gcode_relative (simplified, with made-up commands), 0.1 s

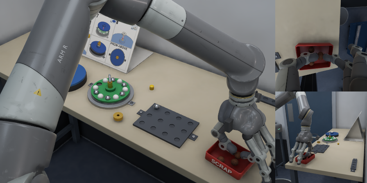R 597 -193 30, -3 -17 -98, -15 -97 17, 12, tips 0 -20 158, 30 95 176, 0 15 160, -30 94 176. Camera -36 -309 701, 64 46 -61, 58 -81 0

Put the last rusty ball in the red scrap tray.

G91 G1 X0.0 Y0.0 Z-0.3 A0.0 B0.0 C0.0 S17.0
M100 (thumb) 0.0 -1.6 0.1
M100 (middle) 0.0 1.5 0.0
